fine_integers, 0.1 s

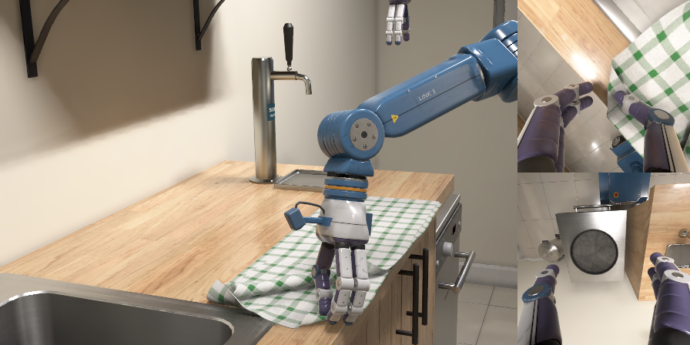R 533 -234 1226, 0 0 -100, 0 100 0, 126, tips 0 -75 146, 12 74 147, -12 74 147. L 364 854 933, 2 29 -96, 68 -70 -20, 31, tips 0 24 145, 12 -23 146, -12 -23 147. Camera 76 1709 1340, 40 -88 -23, -91 -41 -4
53331,-23359,122632,41,-31390,0,12610,0,-7488,14559,1152,7362,14674,-1151,7362,14674,36392,85447,93251,-26718,-10521,-1805,3058,0,2440,14521,1152,-2320,14638,-1151,-2334,14678

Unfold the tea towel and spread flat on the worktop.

53313,-23383,122626,39,-31404,1,12610,0,-7487,14560,1151,7360,14675,-1152,7360,14675,35617,86317,93151,-26248,-10400,-1642,3064,0,2434,14521,1152,-2410,14665,-1151,-2322,14684
